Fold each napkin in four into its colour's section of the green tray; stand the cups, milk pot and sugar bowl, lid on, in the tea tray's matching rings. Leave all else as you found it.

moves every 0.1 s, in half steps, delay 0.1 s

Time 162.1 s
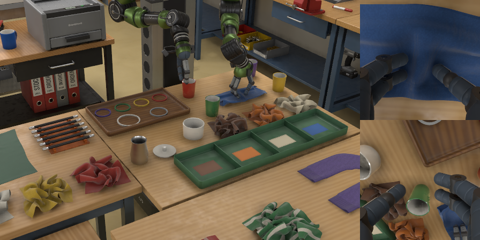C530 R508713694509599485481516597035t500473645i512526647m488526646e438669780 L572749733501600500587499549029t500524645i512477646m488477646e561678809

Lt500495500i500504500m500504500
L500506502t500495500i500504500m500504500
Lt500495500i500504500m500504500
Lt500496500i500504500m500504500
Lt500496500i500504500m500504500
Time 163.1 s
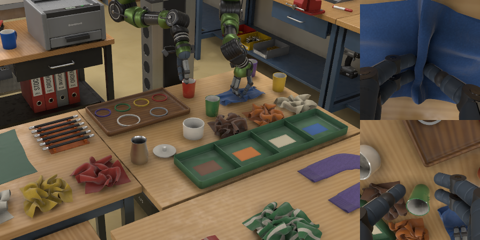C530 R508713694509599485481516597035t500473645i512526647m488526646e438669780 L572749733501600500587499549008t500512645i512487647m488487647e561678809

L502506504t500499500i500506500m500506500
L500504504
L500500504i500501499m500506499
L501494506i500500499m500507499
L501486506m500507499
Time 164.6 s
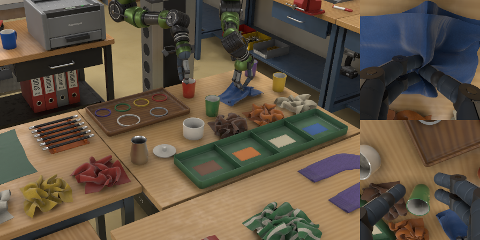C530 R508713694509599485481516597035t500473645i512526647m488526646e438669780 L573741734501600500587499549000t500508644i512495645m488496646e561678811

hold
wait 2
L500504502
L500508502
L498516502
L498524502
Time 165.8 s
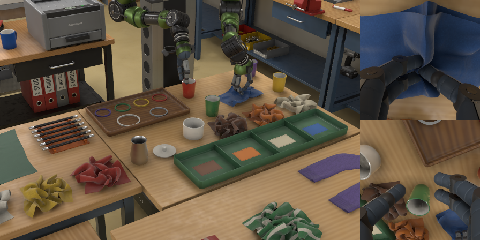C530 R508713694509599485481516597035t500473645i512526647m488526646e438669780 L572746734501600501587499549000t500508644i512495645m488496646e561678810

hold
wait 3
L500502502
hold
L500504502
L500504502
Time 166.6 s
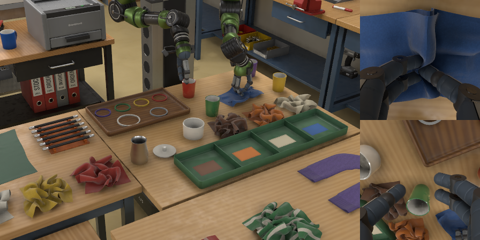C530 R508713694509599485481516597035t500473645i512526647m488526646e438669780 L572748734501600500587499549000t500508644i512495645m488496646e561678810

L500506500
hold
hold
hold
L500500502
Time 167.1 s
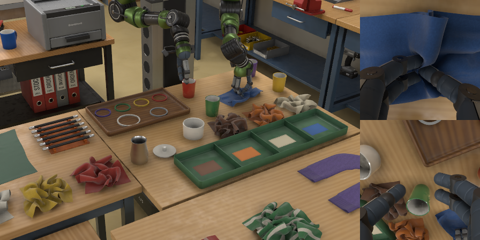C530 R508713694509599485481516597035t500473645i512526647m488526646e438669780 L572749734501600500587499549000t500508644i512495645m488496646e561678810

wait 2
Lt500489494i500505497m500509495
Lt500504499i500492500m500494499
Lt500520502i500478502m500477501
Lt500526502i500477502
Lt500524502i500477502m500476501
Lt500513500i500487500
Lt500505500m500489500
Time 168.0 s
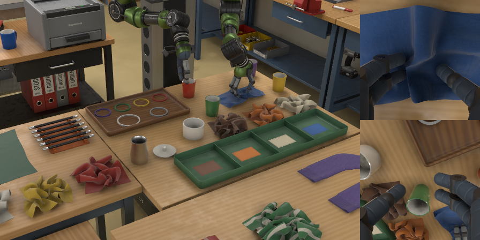C530 R508713694509599485481516597035t500473645i512526647m488526646e438669780 L573749734501600500587499549043t500532646i512471647m488473647e561678810

Lt500501500
Lm500498500
L500502500
L500504500m500501500
hold
L500504502
hold
L500504502
hold
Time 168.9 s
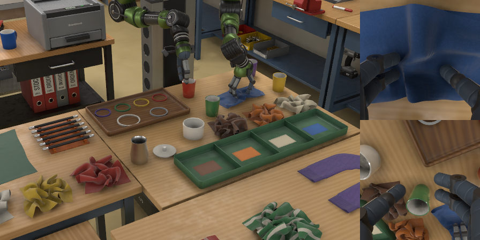C530 R508713694509599485481516597035t500473645i512526647m488526646e438669780 L572749734500600500587500549050t500534646i512467646m488467646e561678810

Li500500501
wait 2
L500500502t500499500
L500494502
L500486502
L498476500i500499500
L498470500
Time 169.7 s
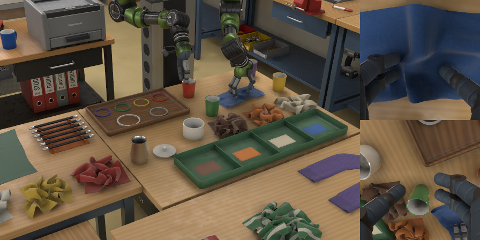C530 R508713694509599485481516597035t500473645i512526647m488526646e438669780 L572748734500600500587500549050t500534646i512467647m488467647e561678810

L498468500
L500472500
L500480502
L500488502i500501500
L500494502
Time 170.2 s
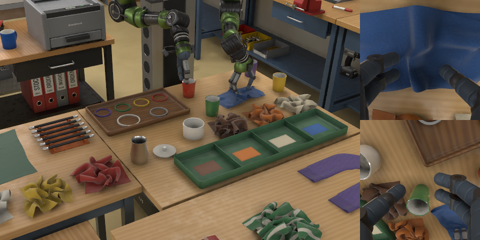C530 R508713694509599485481516597035t500473645i512526647m488526646e438669780 L572743734501600500587499549050t500534646i512466647m488467647e561678811

hold
hold
Lt500501500
Lt500506502i500494501m500494502
Lt500518503i500481503m500482503
Lt500532502i500469502m500468502
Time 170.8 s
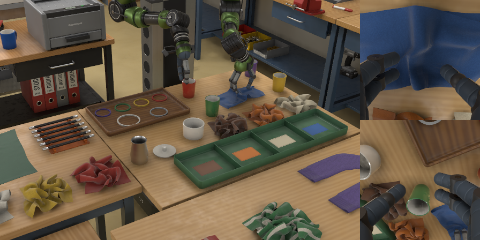C530 R508713694509599485481516597035t500473645i512526647m488526646e438669780 L572742734501600500587499549055t500537647i512465648m488464648e561678811

Lt500533499i500469499m500467499
Li500478497m500478497
Lt500513497i500486497m500487497
Lt500506498i500492498
hold
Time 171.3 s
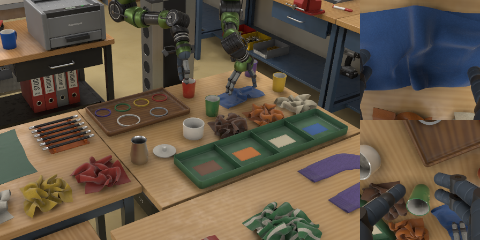C530 R508713694509599485481516597035t500473645i512526647m488526646e438669780 L572742734501600500587499549126t500573646i512429647m488429647e561678811

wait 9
L502500498t500496500i500504500m500504500
L505500493t500488500i500512500m500512500
L511500487498498500500t500488500
L516498482498496500500t500489499i500511499m500510499
L516500480t500490499i500510499m500510499
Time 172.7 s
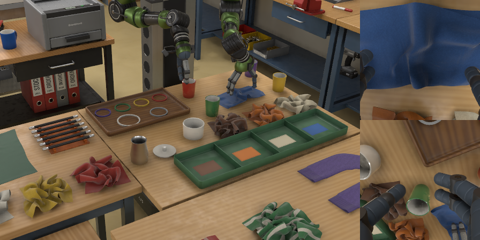C530 R508713694509599485481516597035t500473645i512526647m488526646e438669780 L573742733500600500587499549112t500565646i512436647m488436647e561678810

L514500482500496500500t500496501i500503501m500503501
L513504486500496500500t500497500i500502500m500502500
L511510489t500495501i500504501m500503501
L507518491t500487500i500511500m500510500
L505524493t500500499i500499500m500499500
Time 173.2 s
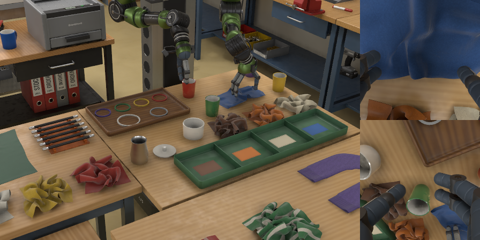C530 R508713694509599485481516597035t500473645i512526647m488526646e438669780 L576743729500600500586500551096t500557646i512444647m488443647e561678806

L504524498t500494500i500505500m500505500
L502520500t500505499i500497499m500498499
L500514500t500503500
hold
L500502502i500498500
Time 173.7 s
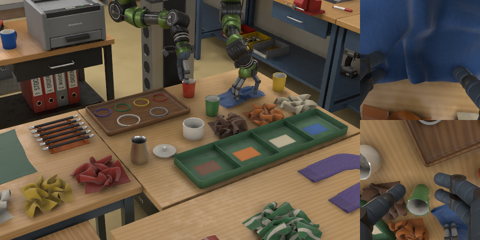C530 R508713694509599485481516597035t500473645i512526647m488526646e438669780 L577747728500600500586500552088t500553645i512448647m488447647e561678804

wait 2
L500500502
L500502502
L500504502
L500504500
L500504500
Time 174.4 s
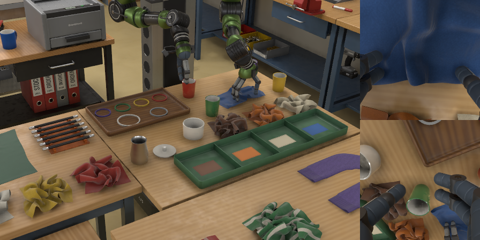C530 R508713694509599485481516597035t500473645i512526647m488526646e438669780 L577748728500600500586500552091t500555646i512446647m488446646e561678804

L500506500
hold
hold
L498500502
hold
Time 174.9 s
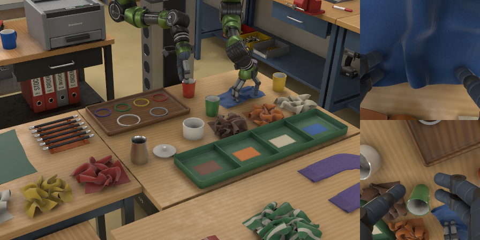C530 R508713694509599485481516597035t500473645i512526647m488526646e438669780 L577749728500600500586500552091t500555646i512446647m488446646e561678804

hold
L500500502t500509500i500492500m500492500
L500502502t500515500i500483500m500486501
L500504502t500514500i500480499m500486500
L500506502i500484498m500491500
Li500491498m500495500
Lt500501500i500500499m500497500
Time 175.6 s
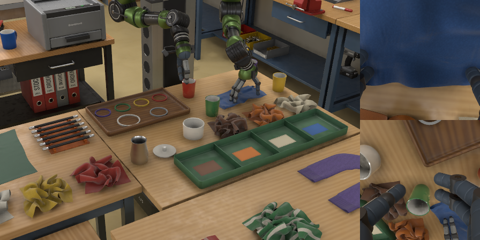C530 R508713694509599485481516597035t500473645i512526647m488526646e438669780 L577749728500600500586500552123t500569646i512426646m488432647e561678804

Lt500501500i500505501
Lt500497501i500505502m500503501
Lt500492502i500506503m500507502
Lt500488503i500508504m500510503
Li500508503m500509502
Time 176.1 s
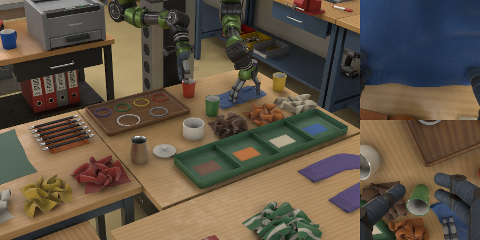C530 R508713694509599485481516597035t500473645i512526647m488526646e438669780 L577749728500600499586500552123t500570646i512428646m488430647e561678804

L500504502t500492502
Lt500496501i500504501
Lt500499500i500502500m500501500
Lt500500499i500501500
Lt500501499i500500499m500499499
Lt500502499
L498504502500502500500
L498504502500506500500
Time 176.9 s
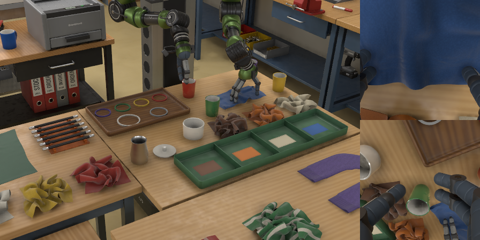C530 R508713694509599485481516597035t500473645i512526647m488526646e438669780 L577749728500600500586500552113t500564646i512431647m488436647e561678804

L496504502500514500500
L494504503500520500500
L493504505500528500500
L491504505500532500500
L489506507502538500500
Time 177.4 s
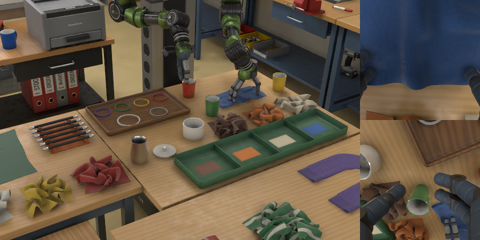C530 R508713694509599485481516597035t500473645i512526647m488526646e438669780 L576749728500600499590500544116t500566646i512431647m488435647e561678805

L489506505502540500500
L489506505500540500500
L489506507500540500500
L487504508500540500500
L487506510500540500500t500499500
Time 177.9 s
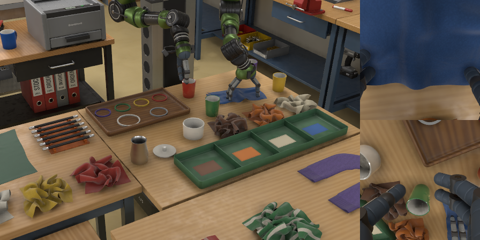C530 R508713694509599485481516597035t500473645i512526647m488526646e438669780 L574749728500600500598500520117t500567646i512431647m488435647e561678810

L487506510500540500500
L485506510500540500500
L485506510500542500500
L485506512500542500500
L485506512500542500500
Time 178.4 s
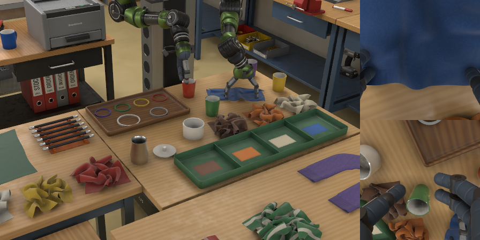C530 R508713694509599485481516597035t500473645i512526647m488526646e438669780 L571749729500600499600500493117t500567645i512431647m488435647e562678815

L485506510500540500500
L485506510500540500500
L485506510500540500500
L485506510500540498500
L485506510500540498500
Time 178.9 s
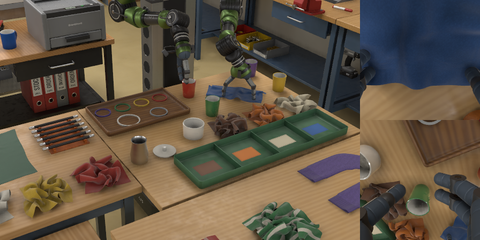C530 R508713694509599485481516597035t500473645i512526647m488526646e438669780 L569749731499600499594500466117t500567645i512431647m488435647e563677821

L485506510500540500500
L487506510502542500500
L487506510500542500500
L487506510500540498500
L487508510500540500500
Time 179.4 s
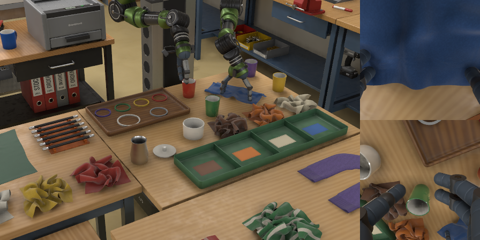C530 R508713694509599485481516597035t500473645i512526647m488526646e438669780 L566749732499600500582501442117t500567645i512431647m488435647e564677826

L487508510500540500500
L489506507500540500500
L489506509500540500500
L489506509500540500500
L491508507500536500500
